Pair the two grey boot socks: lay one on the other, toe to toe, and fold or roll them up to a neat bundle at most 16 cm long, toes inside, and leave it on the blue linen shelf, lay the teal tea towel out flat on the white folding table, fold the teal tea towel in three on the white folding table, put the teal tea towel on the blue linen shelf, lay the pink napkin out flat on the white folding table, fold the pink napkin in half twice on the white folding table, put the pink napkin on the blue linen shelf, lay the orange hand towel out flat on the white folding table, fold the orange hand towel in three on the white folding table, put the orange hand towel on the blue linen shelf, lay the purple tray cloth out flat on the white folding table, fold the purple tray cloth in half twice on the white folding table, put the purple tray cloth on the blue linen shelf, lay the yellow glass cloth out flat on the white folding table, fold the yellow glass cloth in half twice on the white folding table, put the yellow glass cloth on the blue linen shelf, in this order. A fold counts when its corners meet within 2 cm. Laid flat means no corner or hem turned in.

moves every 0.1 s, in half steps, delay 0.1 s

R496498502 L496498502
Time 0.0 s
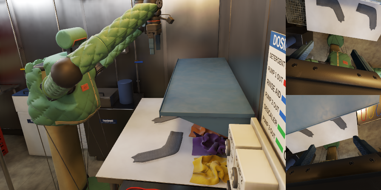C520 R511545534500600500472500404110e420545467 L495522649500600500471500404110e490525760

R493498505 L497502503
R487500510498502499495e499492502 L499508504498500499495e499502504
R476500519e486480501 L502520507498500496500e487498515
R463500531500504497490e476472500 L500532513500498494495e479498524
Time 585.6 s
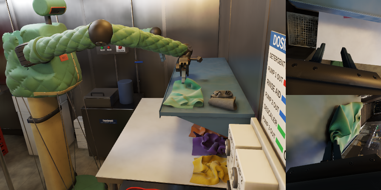C520 R545591541483564425486423438004e446515525 L534591697523597493471500404046e451549807

hold
hold
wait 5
R496496499500500500508
hold
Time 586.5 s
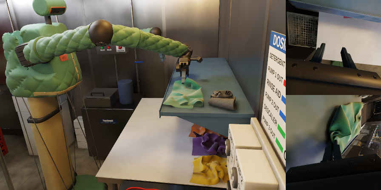C520 R546591541483564425486423438004e446516525 L534591697523597493471500404046e451549807

R494496498500500500514
R496496499500500500505
R496494499500500500494
hold
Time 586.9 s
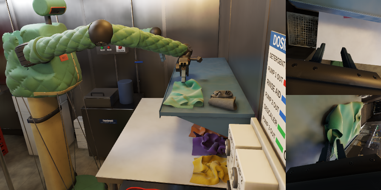C520 R545591541483564425486423438018e446515525 L534591697523597493471500404046e451549807

R496494499500500500505
R496494502
R498494506
R499494510
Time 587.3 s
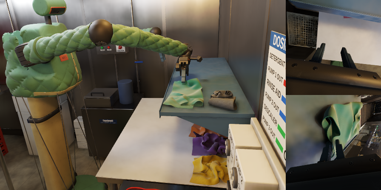C520 R545590542483564425486423438014e446515525 L534591697523597493471500404046e451549807

R501492514
R500490516
R500490516498500499505
R500488513
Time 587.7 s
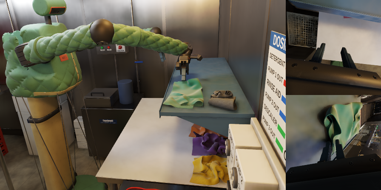C520 R546589545483564425486423438014e447515527 L534591697523597493471500404046e451549807

R499486510501500498500
R499482504504500498500
R497478500508502497504
R497472497515504492500
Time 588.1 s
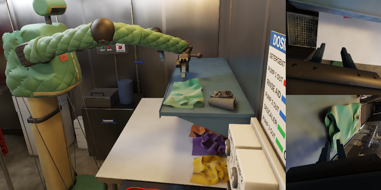C520 R547587547484564425486424437019e447513528 L534591697523597493471500404046e451549806

R498470493522504490504
R498466490524504487500
R499464489526506485503
R499464489526504485500
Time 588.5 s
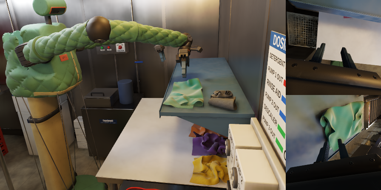C520 R547581547487575436479435427027e443511522 L534591697523597493471500404046e451549806

R501468490526502485503
R499472486524502487500
R497474476522502487503
R494476466522502487500
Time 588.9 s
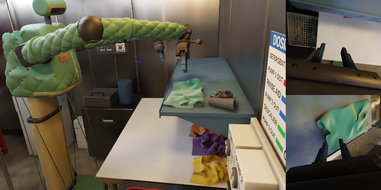C520 R548574544494587451471452417033e437510513 L534591697523597493471500404046e451549807

R493476459522500487500
R490478450522500487500
R490478441523500485505
R489478436523500485500
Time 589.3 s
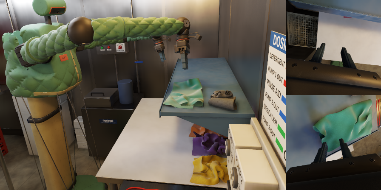C520 R547569536503594466466469411036e428511501 L534591697523597493471500404046e451549807

R489476438522500487500e470516464
R490478444519498487500
R489478446518498489503
R486484451516500490500
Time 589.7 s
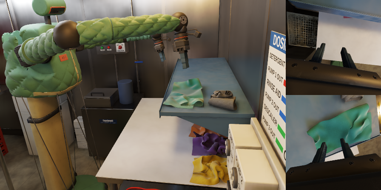C520 R546565523513597482464487407041e418513489 L534591697523597493471500404046e451549807

R487484457512500492500
R489490467508498494500
R491494479505498497500
R493496489503500497500
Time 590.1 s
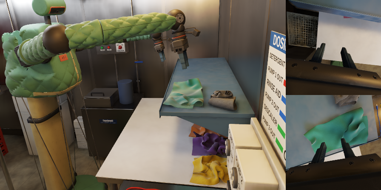C520 R544562514518598491465498406044e410516482 L534591697523597493471500404046e450549807

hold
hold
hold
hold
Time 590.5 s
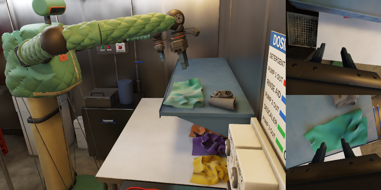C520 R544562513520598492465499406044e409516481 L534591697523597493471500404046e450549807

hold
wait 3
R495498496502504501500
R494500492502506501500
R492502488500512500500
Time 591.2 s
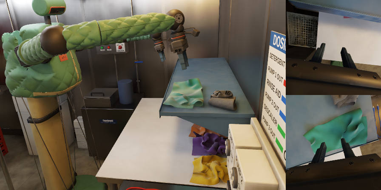C520 R543562513519598492464499407044e409516481 L534591697523597493471500404046e451549807

R490502484500518500503
R491502479502522501500
R490504475502526501495
R488504474500530500500
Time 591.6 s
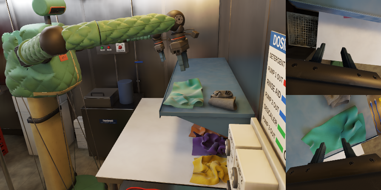C520 R542563509517598490453499412047e409516481 L534591697523597493471500404046e451549807

R489504472500534500500
R491506471502534501500
R489508470502536501500e520504514
R488508468502536501500
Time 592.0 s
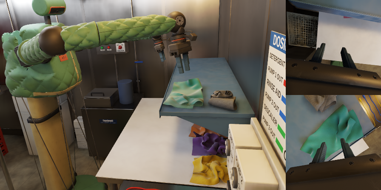C520 R541565504514598487433500426042e408517480 L534591697523597493471500404046e450549807

R488504468502534501500
R488506471502532501503
R487506476502530501500
R488508477502530501500
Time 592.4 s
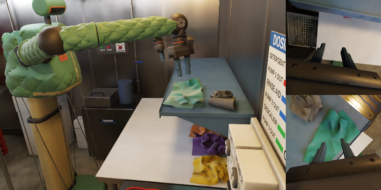C520 R539567497509598485416500446042e408516480 L534591697523597493471500404046e450549807

R491508477500530500494
R490512475500532500500
R488514477503534500500
R488514477503534500500
